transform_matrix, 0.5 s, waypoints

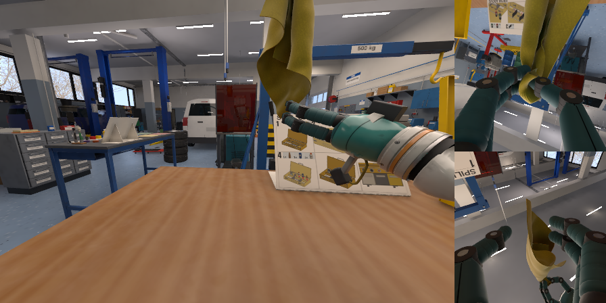R 540 10 1109, 66 68 33, -72 70 0, 50, tips 0 -34 145, 12 33 147, -12 33 147. L 515 47 1387, 83 -15 -53, 5 98 -20, 0, tips 0 3 146, 12 -8 148, -12 -14 146. Base. Head 22 12. Camera 195 35 1095, 91 36 -21, 37 -93 0
right matrix: 0.227 -0.717 0.659 0.540 0.237 0.697 0.677 0.010 -0.945 0.002 0.328 1.109; gripper: 0.050; thumb: 0.000 -0.034 0.145; index: 0.012 0.033 0.147; middle: -0.012 0.033 0.147
left matrix: -0.551 0.049 0.833 0.515 -0.138 0.979 -0.148 0.047 -0.823 -0.197 -0.533 1.387; gripper: 0.000; thumb: 0.000 0.003 0.146; index: 0.012 -0.008 0.148; middle: -0.012 -0.014 0.146
base: 0.000 0.000 0.000
head: 0.382 0.209

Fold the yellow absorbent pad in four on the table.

right matrix: 0.230 -0.717 0.658 0.564 0.229 0.697 0.680 0.037 -0.946 -0.006 0.325 1.123
left matrix: -0.551 0.049 0.833 0.515 -0.138 0.979 -0.149 0.047 -0.823 -0.197 -0.532 1.387; thumb: 0.000 -0.011 0.138; index: 0.012 0.009 0.141; middle: -0.012 -0.007 0.143
